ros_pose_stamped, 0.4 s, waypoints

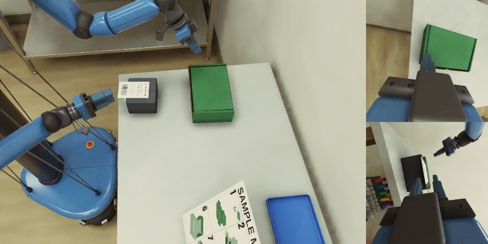R 355 -25 963, 90 43 0, 0 0 100, 30. L 694 115 1029, 49 -18 -85, -5 -98 18, 0. Base. Camera 566 -681 1827, 5 51 -86, 100 -9 0
right_pose: {position: {x: 0.3551, y: -0.0254, z: 0.9628}, orientation: {x: 0.377, y: 0.597, z: 0.598, w: 0.380}}
right_gripper: {position: 0.0300}
left_pose: {position: {x: 0.6942, y: 0.1146, z: 1.0292}, orientation: {x: 0.962, y: -0.002, z: 0.256, w: 0.092}}
left_gripper: {position: 0.0000}
base: {forward: 0.0000, left: 0.0000, turn_left: 0.000}

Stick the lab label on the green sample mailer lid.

right_pose: {position: {x: 0.3827, y: -0.0116, z: 0.9557}, orientation: {x: 0.378, y: 0.597, z: 0.597, w: 0.379}}
left_pose: {position: {x: 0.6942, y: 0.1144, z: 1.0291}, orientation: {x: 0.962, y: -0.003, z: 0.256, w: 0.092}}
base: {forward: -0.0001, left: 0.0001, turn_left: 0.000}
